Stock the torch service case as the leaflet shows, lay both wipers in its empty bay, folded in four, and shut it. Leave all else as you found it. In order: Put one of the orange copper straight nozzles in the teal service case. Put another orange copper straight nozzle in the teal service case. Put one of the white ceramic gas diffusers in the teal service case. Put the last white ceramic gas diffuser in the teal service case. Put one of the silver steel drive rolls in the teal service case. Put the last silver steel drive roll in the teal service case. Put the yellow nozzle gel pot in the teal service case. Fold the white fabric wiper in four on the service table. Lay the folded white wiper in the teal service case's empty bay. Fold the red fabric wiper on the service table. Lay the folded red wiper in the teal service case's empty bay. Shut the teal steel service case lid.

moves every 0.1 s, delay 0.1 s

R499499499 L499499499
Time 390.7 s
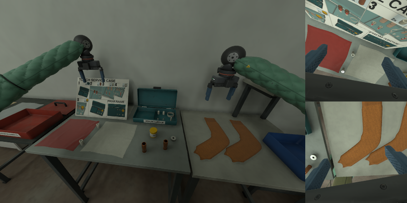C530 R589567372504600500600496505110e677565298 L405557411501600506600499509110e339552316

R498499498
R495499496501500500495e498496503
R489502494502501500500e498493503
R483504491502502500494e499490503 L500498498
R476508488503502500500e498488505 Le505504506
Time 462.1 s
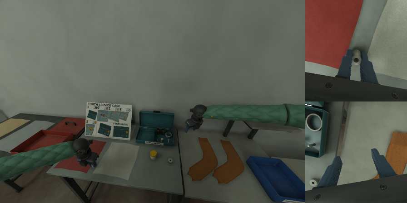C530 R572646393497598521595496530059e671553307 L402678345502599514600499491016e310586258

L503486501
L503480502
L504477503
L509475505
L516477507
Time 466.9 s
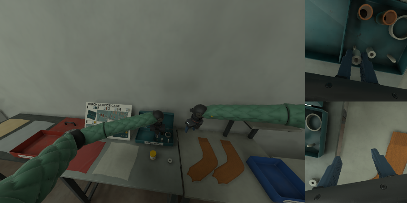C530 R571646392497598521595497530059e670553306 L510666394503599514600498491016e392611340

L499501499
L498503500
L497506500
L497507499
L498507498
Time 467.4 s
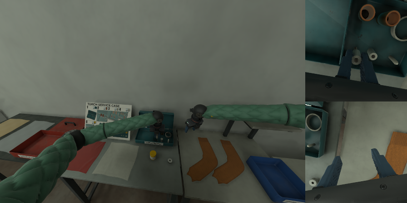C530 R571646392497598521595496530059e670553306 L510668394503599514600498491016e392612339

L498505498
L498505499
L499504499
hold
hold
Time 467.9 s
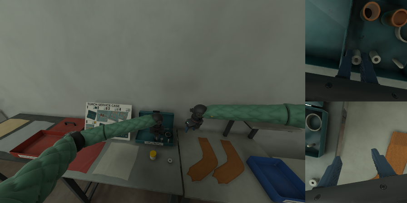C530 R571646392497598521595496530059e670553306 L509672394503599514600498491016e391614339

hold
L499499499
L500500499
L500502499
L500502499
L500503499
L500503499
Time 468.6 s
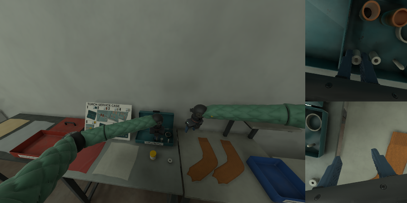C530 R571646392497598521595496530059e670553306 L510673394503599514600498491016e392615338

L499503499
L499503500
L498502500
L498502500
L498502500
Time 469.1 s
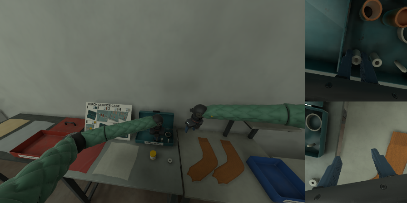C530 R571646392497598521595496530059e670553306 L510675394503599514600498491016e392616338

L499503500
L499503500
L499502500
L499502500
L499503500e505499502
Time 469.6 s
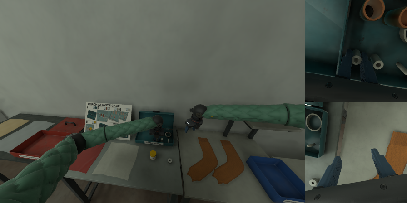C530 R571646392497598521595496530059e670553306 L510677394503599514600498491016e392617338

L499498499e505501501
L499498500
hold
hold
hold
hold
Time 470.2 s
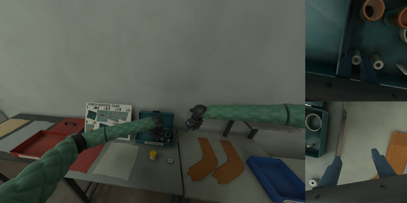C530 R571646392497598521595496530059e670553306 L510677394503599514600498491016e392617338

L499498500500500500515
L498498500500500500506
hold
L499499500
hold
hold
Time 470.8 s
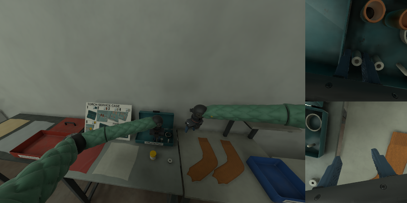C530 R571646392497598521595496530059e670553306 L509678394503599514600498491022e392617337

R499499499500501501500 L499496498
R499499499500503502500 L499493499
R499500500500506504500 L499489499
R498500502500508506503 L500486498501500500504
R498501503500511508500 L499483498
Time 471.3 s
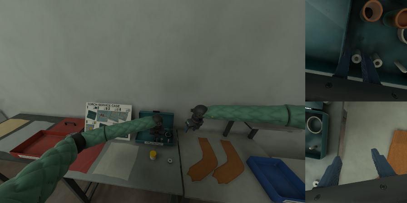C530 R571646392495598521597500525059e671553305 L509675394503599514600498491022e392616338

R498501503500513509495 L499479498
R498502503500514511500 L499476499
R498502504500514511493 L500475499
R498502505500515511500 L501476498
R498502505500515511500 L503479496
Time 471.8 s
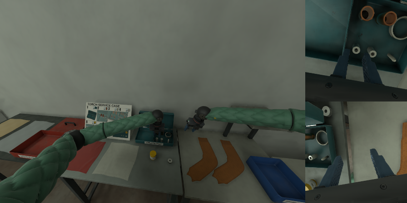C530 R570648395482595524598519500055e673557302 L509664394503599515600499491026e391612339

R499502505500515512500 L504483492e506493506
R499502505500515511500 L505489488499500500505
R498501505500515511500e500506500 L507494483
R498502505500515511497 L509497480498500500508
R498501505500515511507 L508499479
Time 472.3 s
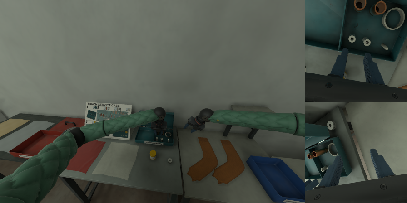C530 R570649398470591530588538473055e675560298 L513657388503599514600498491035e392609341

R499501504500515511500 L508497480498500500504
R499502504500515511500 L508498478e509502500
R498502504500515511500 L508498478498500500503
R498503505500514511500 L509498477
R498504506500514511497 L509500477498500500503
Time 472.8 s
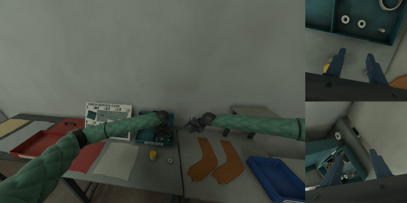C530 R570651401463584538570553452052e677564295 L517657379503599511600498491041e394612341

R497503507498513512500 L510499477
R496503507495511512506 L510499477498500500504
R495505507492510512500 L509499477
R494505507491509513500 L508500477498500501500
R493506506490508513500 L508502479
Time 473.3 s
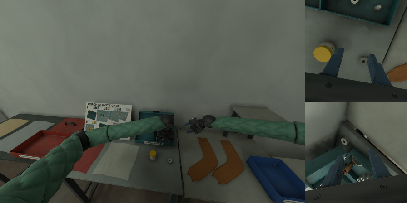C530 R569655406453578541543561433048e677568295 L523658366502600508600498491048e398615341

R493507507490508514500 L509504480
R493507507490507514500 L509508482e509506500
R494507506490507514497 L508512483500500500505
R494505506490508513500 L507514485
R493506506490508513496 L507514485
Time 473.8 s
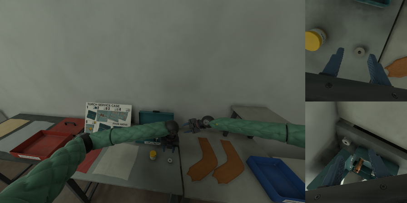C530 R566660410439571535517554418048e675573298 L527662356501600507600499491052e402619340

R492505507490507513500 L506511488500500499497
R494505507490508513500 L505508491
R495505507490508514500 L503506493
R495505507490508514500 L501503495
R494506507490508513500 L500501497
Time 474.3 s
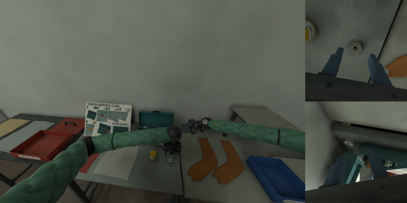C530 R564664414427561531493539408044e672582299 L530668352502600507600499491050e405623339

R493505507491508513497e490524506
R494505507491508513500
R494504507490508514500
R493504507490507514500
R493504507491507513500
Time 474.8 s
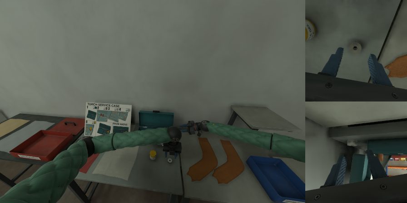C530 R561667418418548532472516405041e669592299 L531668351502600507600499491050e405623338

R495502507492506511500
R496501506493505509500
R496501503496504506500
R497501501498503503503
hold
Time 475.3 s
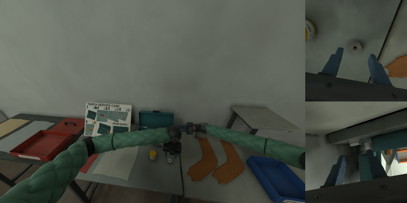C530 R558670421414538535462500407041e666601299 L531668351502600507600499491050e405623338

R499498499500500500496
hold
R500498499500500500500
hold
R499498499
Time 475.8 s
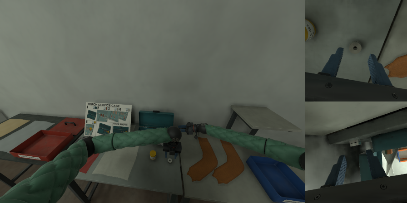C530 R558670422414538535462499408040e666602299 L531668351502600507600499491050e405623338

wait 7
L499500499
R498497499 L498501498500500500503
L498503498
R499498499 L499505498500500500496
L499509498
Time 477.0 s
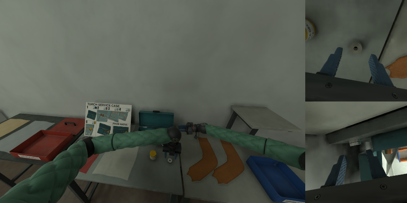C530 R558669422414538535462499408040e666602299 L530670351502600507600499491053e404624338

L499511498500501500492
L499512498
L499512498500500500500
L499510498
L499508499
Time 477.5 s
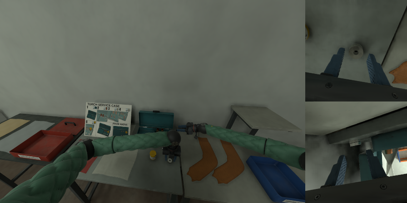C530 R558670422414538535462499408040e666602299 L530676351502600506600499491045e404627336

L499505499
L499502499500500500503
L499500499
hold
L499499499500500500496
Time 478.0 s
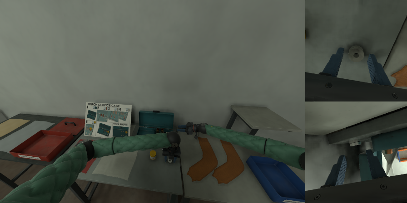C530 R558670422414538535462499408040e666602299 L530679351502600506600499491048e404628336

hold
hold
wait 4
L499500499
L500501499
L500502500
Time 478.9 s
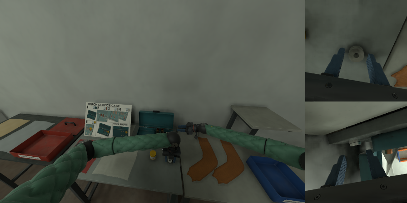C530 R558670422414538535462499408040e666602299 L530679351501600506600499491044e404628335

L500501500
hold
hold
L499499499500500500460
L499499499500500500460
L499498499500500500460
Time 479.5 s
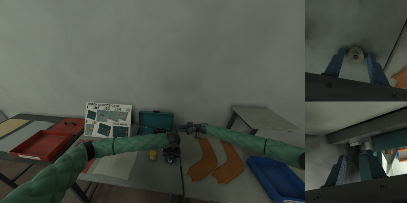C530 R558670422414538535462499408040e666602299 L530680351501600506600499491044e405628335

hold
L499498499500500500490
L499499499500500500490
L499499499500500500490
L500499499500500499490
hold
L499498499
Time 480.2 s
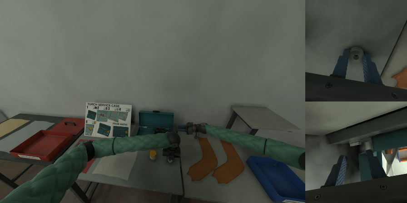C530 R558670422414538535462499408040e666602299 L530680351501600506600499491027e404629335

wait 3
L499498499
L499496499
L499493500
L499489501e504493505
L500486501
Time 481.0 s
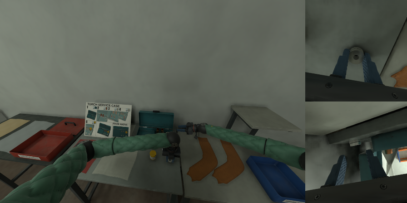C530 R558670422414538535462499408040e666602299 L530679351502600506600499491027e404628335

L500483502
L500479503
L499476505
L499477506501500501500
L499479507
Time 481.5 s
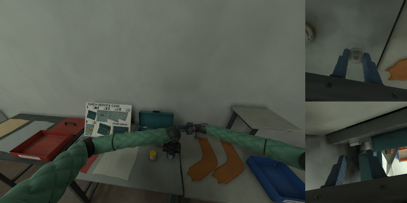C530 R558670422414538535462499408040e666602299 L530670353502600506600498491027e405624338

L499482511
L499485515
L499490518
L499494520
L500495521e505492506
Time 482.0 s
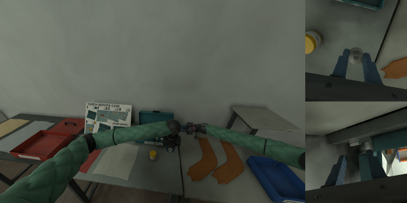C530 R558670422414538535462499408040e666602299 L530662359501600506600499491027e406619341

L500495523
L500494524
L500495523
L501496523
L501497522
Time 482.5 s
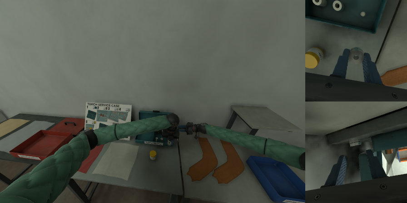C530 R558670421414538535462499408040e666602299 L531660372501600506600500491027e408615343

L500498521
L500499521
L500500518
L500500515e509495504
L501500511
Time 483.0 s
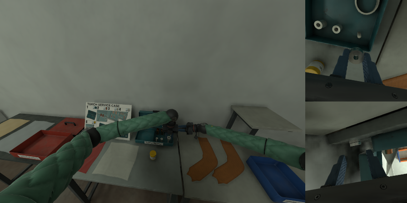C530 R558669421414538535462499408040e666602299 L531660383501600506600500491027e411613345

L501500509
L500501506
L500499504
hold
hold
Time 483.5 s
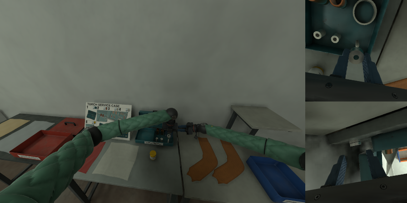C530 R558670421414538535462499408040e666602299 L532661389501600506600500491027e412612346

hold
L499502499
L499505499
L500508499
L501509499
L502510499
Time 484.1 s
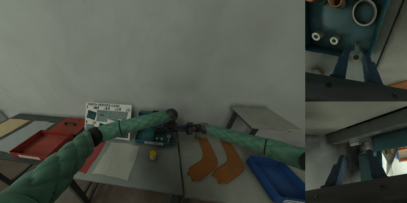C530 R558670421414538535462499408040e666602299 L532664389501600506600500491027e413613346

L501508499
L500506499
L499503499
L499501499
hold
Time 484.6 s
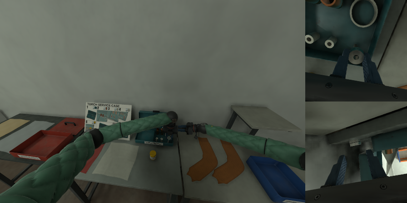C530 R558670421414538535462499408040e666602299 L533668389501600506600500491027e414615345

hold
hold
L499498500
L498499501
L498500501
L498502500
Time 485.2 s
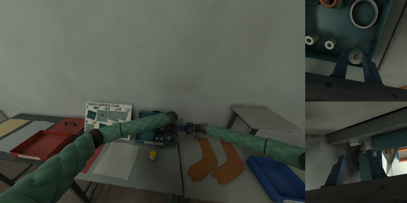C530 R558670421414538535462499408040e666602299 L533669390501600506600500491027e414615345

L499503499
L500503499
L500503499
L499498499
hold
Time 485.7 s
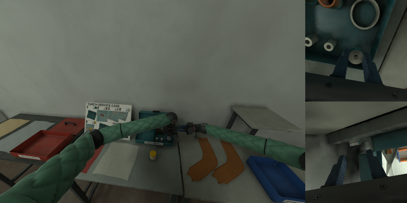C530 R558670421414538535462499408040e666602299 L533671390501600506600500491027e414616345

hold
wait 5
L499499499
L499501499
L499503500
L499504500
